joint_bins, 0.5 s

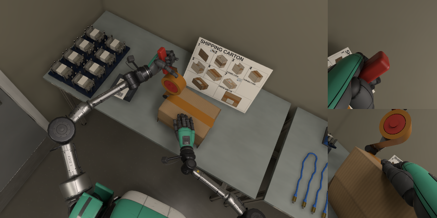R joints 77 36 -84 116 0 -53 77, 552 53 976, 57 28 -77, 68 37 64, 3, tips 46 97 88, 26 114 121, 8 117 123, -8 112 120, -33 104 102. L joints 127 50 -120 80 75 13 143, 714 178 1281, 34 -89 30, -94 -30 17, 47, tips -21 23 108, 21 -41 65, 4 -37 65, -9 -32 61, -23 -78 100. Torso joints 230. Base. Camera 96 20 2122, 41 12 -91, 44 -90 8

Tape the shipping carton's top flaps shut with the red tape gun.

128 129 128 128 128 128 128 1 128 128 128 119 128 128 120 126 128 119 129 127 128 128 128 129 127 126 127 126 129 133 134 130 130 128 128 128 129 128 128 128 128 128 128 128 127 127 128 128 128 128
